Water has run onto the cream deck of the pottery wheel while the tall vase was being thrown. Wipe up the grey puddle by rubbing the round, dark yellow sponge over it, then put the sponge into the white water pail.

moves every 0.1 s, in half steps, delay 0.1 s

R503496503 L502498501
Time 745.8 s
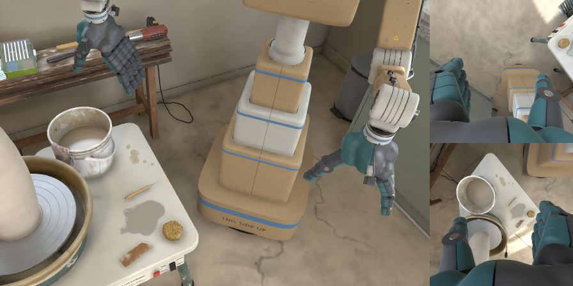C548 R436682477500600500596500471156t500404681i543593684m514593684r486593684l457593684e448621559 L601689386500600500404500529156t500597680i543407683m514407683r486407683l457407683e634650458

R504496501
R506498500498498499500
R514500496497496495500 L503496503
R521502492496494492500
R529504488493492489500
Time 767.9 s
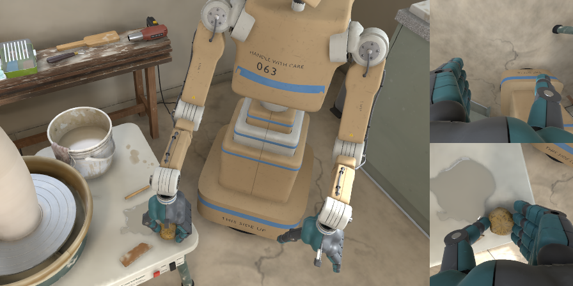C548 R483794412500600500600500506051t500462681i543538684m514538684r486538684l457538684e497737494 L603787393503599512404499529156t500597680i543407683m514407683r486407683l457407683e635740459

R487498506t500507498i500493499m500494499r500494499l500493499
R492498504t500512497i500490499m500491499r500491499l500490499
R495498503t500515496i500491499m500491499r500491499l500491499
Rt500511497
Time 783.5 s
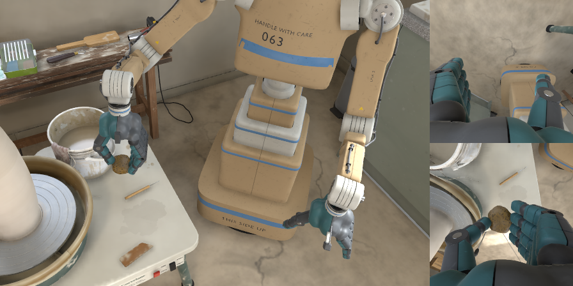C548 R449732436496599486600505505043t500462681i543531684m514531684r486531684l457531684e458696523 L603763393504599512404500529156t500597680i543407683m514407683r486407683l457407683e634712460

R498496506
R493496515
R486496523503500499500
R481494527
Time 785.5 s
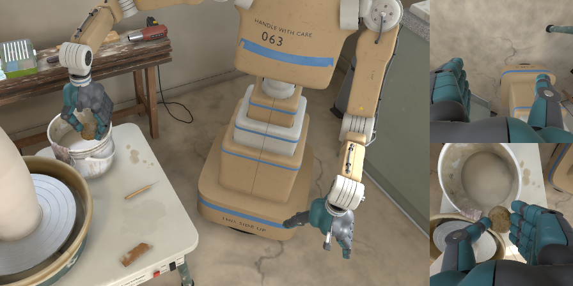C548 R415734472498600495600502506043t500462681i543531684m514531684r486531684l457531684e439664555 L603763393504599512404500529156t500597680i543407683m514407683r486407683l457407683e634712460

R461502542504500499500
R462504540
R463508536
R466510533502502501500
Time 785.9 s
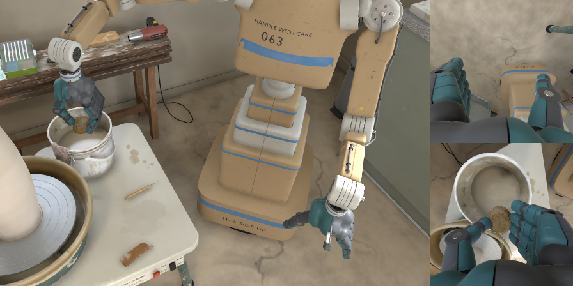C548 R406736480499600497600501506043t500462681i543531684m514531684r486531684l457531684e438658558 L603763393504599512404500529156t500597680i543407683m514407683r486407683l457407683e634712460

R474516529504502501500
R482522522504500501500
R486520517
R492514512502500501500
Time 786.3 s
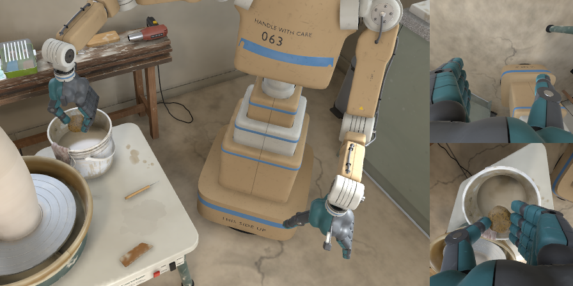C548 R400741485500600499600501505043t500462681i543531684m514531684r486531684l457531684e439659559 L603763393504599512404500529156t500597680i543407683m514407683r486407683l457407683e634712460

R498506508
hold
hold
hold
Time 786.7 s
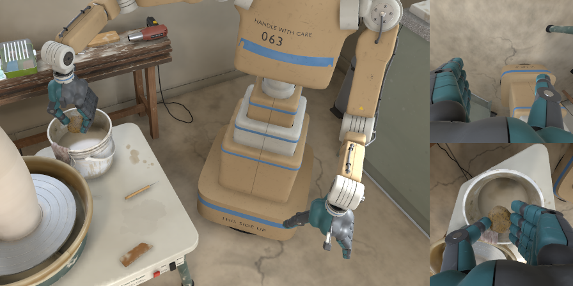C548 R399743486500600500600500505043t500462681i543531684m514531684r486531684l457531684e439662559 L603763393504599512404500529156t500597680i543407683m514407683r486407683l457407683e634712460

hold
hold
R502494501
hold
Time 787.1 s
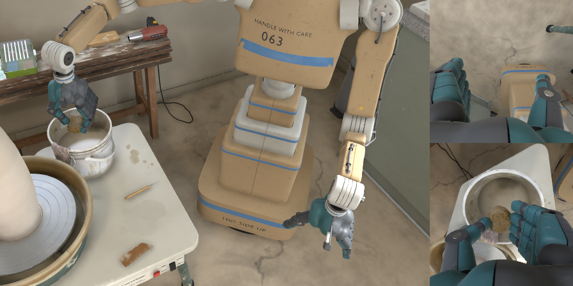C548 R399743486499600500600501505043t500462681i543531684m514531684r486531684l457531684e439662559 L603763393504599512404500529156t500597680i543407683m514407683r486407683l457407683e634712460

hold
R504500501
R504504501
R501512503
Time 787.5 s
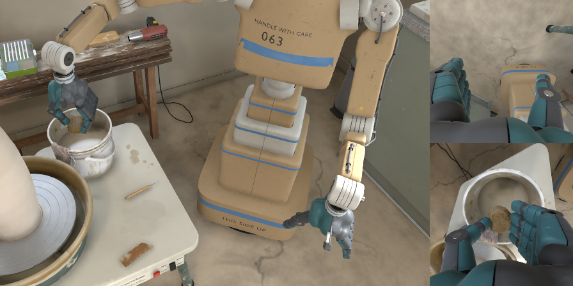C548 R399743486499600500600501505043t500462681i543531684m514531684r486531684l457531684e439662558 L603763393504599512404500529156t500597680i543407683m514407683r486407683l457407683e634712460

R501518503
R501524503
R501528503
R503532505
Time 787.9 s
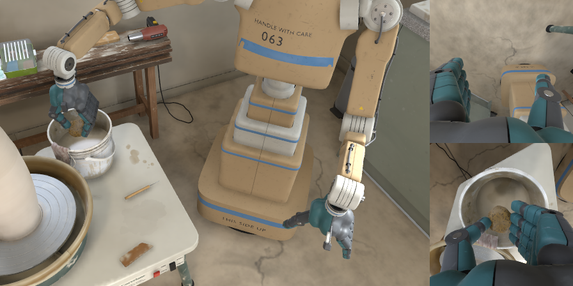C548 R399749487500600500600500505043t500462681i543531684m514531684r486531684l457531684e441668557 L603763393504599512404500529156t500597680i543407683m514407683r486407683l457407683e634712460

R503534505
R501532504
R501530503
R501526503
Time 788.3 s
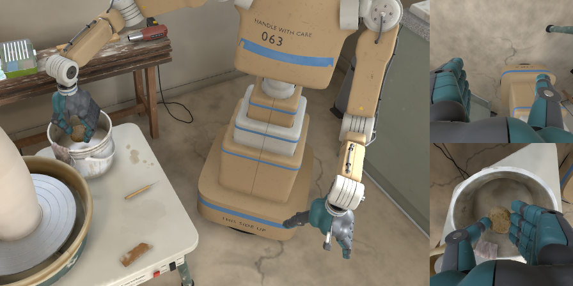C548 R399757487500600500600500505043t500462681i543531684m514531684r486531684l457531684e444674556 L603763393504599512404500529156t500597680i543407683m514407683r486407683l457407683e634712460

R503522503
R503514503
R501506503
R502500501
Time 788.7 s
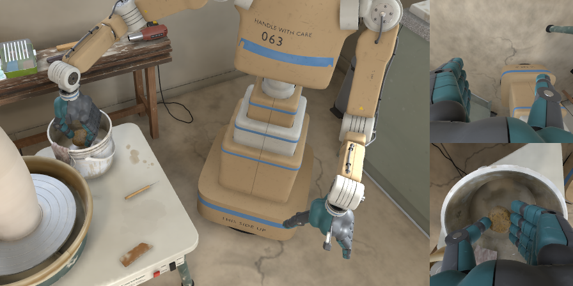C548 R399762487500600500600500505043t500462681i543531684m514531684r486531684l457531684e445677555 L603763393504599512404500529156t500597680i543407683m514407683r486407683l457407683e634712460

hold
hold
hold
Rt500501499i500501500m500501500r500501500l500501500
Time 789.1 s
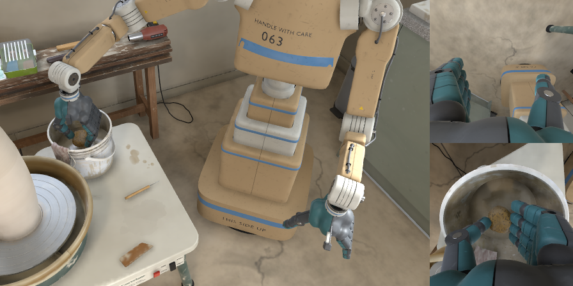C548 R399762487499600500600501505043t500462681i543531684m514531684r486531684l457531684e445677555 L603763393504599512404500529156t500597680i543407683m514407683r486407683l457407683e634712460

Rt500493500i500509501m500509501r500509501l500509501
Rt500485499i500518500m500518500r500518500l500518500
Rt500483500i500520500m500520500r500520500l500520500
Rt500484499m500516499r500517499
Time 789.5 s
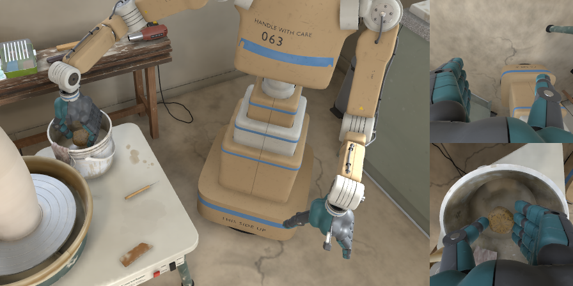C548 R399762487499600500600501505062t500455681i543543684m514543684r486543684l457543684e445677555 L603763393504599512404500529156t500597680i543407683m514407683r486407683l457407683e634712460

Rt500490499m500508499r500509499
Rt500495500r500503500
hold
hold
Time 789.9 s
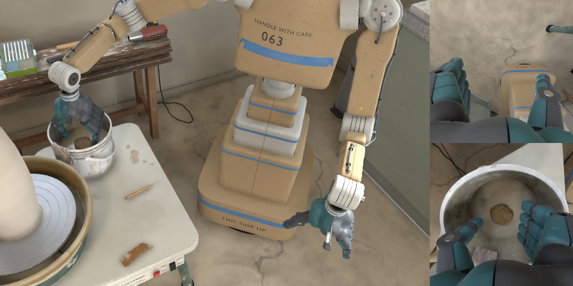C548 R399762487499600500600501505084t500444680i543553684m514553684r486553684l457553684e445677555 L603763393504599512404500529156t500597680i543407683m514407683r486407683l457407683e634712460

hold
hold
hold
R502488501
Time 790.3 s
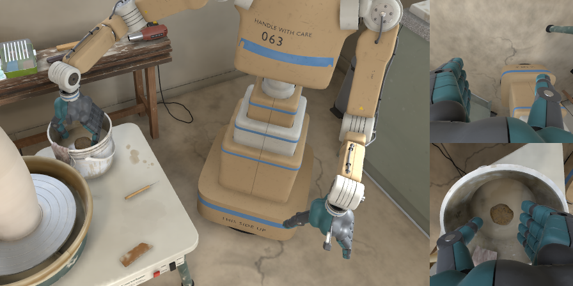C548 R399762487499600500600501505084t500443681i543553684m514553684r486553684l457553684e445677555 L603763393504599512404500529156t500597680i543407683m514407683r486407683l457407683e634712460

R502480501
R501470503
R501460503
R501452503
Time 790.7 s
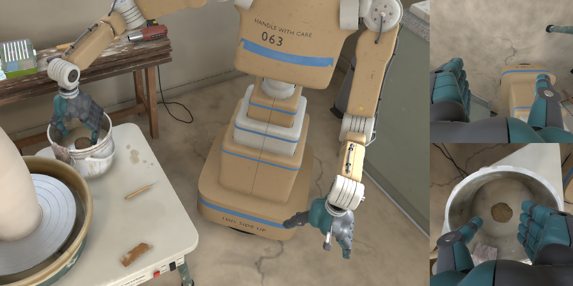C548 R399758487499600500600501505084t500443681i543553684m514553684r486553684l457553684e444675556 L603763393504599512404500529156t500597680i543407683m514407683r486407683l457407683e634712460

R502446501
R501444503
R501446503
R501450503
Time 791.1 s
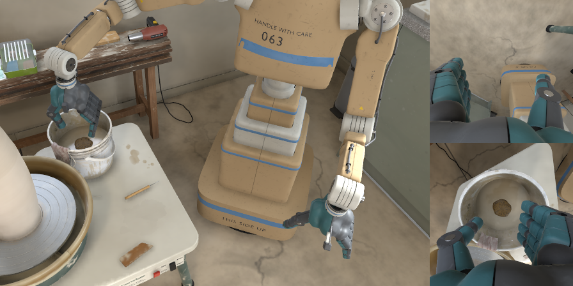C548 R399747487499600500600501505084t500443681i543553684m514553684r486553684l457553684e441666558 L603763393504599512404500529156t500597680i543407683m514407683r486407683l457407683e634712460

R501456503
R501464503
R502474501
hold
